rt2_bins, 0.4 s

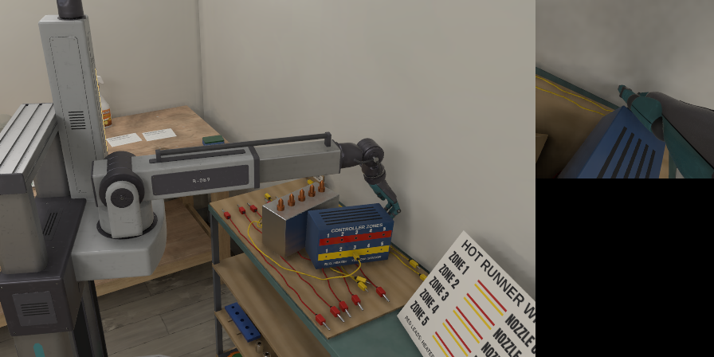R 785 91 987, -31 -4 -95, 94 11 -31, 0, tips 64 96 80, 24 89 110, 5 93 116, -14 88 111, -34 80 96. Base. Camera 249 -1257 1884, 13 87 -48, 99 -14 1

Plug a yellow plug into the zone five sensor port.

0 126 128 130 128 128 128 255 128 128 128 128 128 128 128 128 128 128 128 128 128 127 127 128 128 128
